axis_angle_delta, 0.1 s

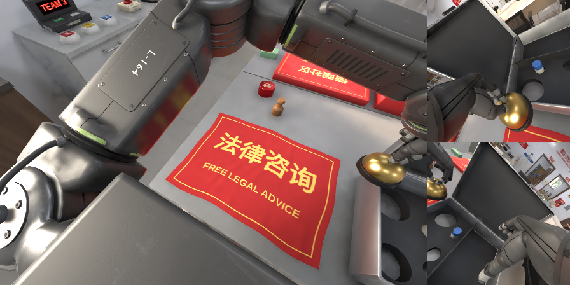R 346 -451 1031, 0 0 -100, 100 0 0, 81, tips 13 -10 103, 18 89 104, 3 89 105, -11 90 102, -24 88 86. L 444 -203 947, 0 0 -100, -67 74 0, 3, tips 13 -29 104, 19 -43 105, 5 -48 106, -9 -36 47, -18 -35 43. Base. Head 30 55. Camera 114 33 1241, 49 29 -82, 50 -87 0

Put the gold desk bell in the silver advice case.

right position: 0.0 0.0 0.0; rotation: -0.34 -0.93 0.11 0.1
left position: -1.1 -4.8 -0.5; rotation: -0.79 0.61 -0.10 0.4; gripper: 0.0; thumb: -0.1 -1.1 -0.4; index: -0.1 0.3 -0.1; middle: -0.1 0.8 -0.3; ring: 0.0 0.0 0.0; little: 0.1 0.1 0.1
base: 0.0 0.0 0.0
head: -0.1 0.0
